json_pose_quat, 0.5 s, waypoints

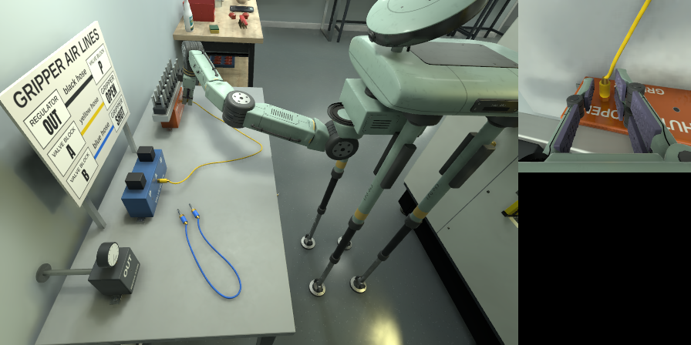R 811 -404 914, 24 -20 -95, -1 98 -21, 28. Base. Camera 573 684 1536, -8 -70 -71, -100 5 6
{"arm": {"position": [0.811, -0.404, 0.914], "rotation": [0.118, -0.017, 0.988, -0.103], "gripper": 0.028}, "base": [0.000, 0.000, 0.000]}

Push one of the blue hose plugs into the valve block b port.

{"arm": {"position": [0.799, -0.377, 0.939], "rotation": [0.119, -0.018, 0.987, -0.103], "gripper": 0.058}}
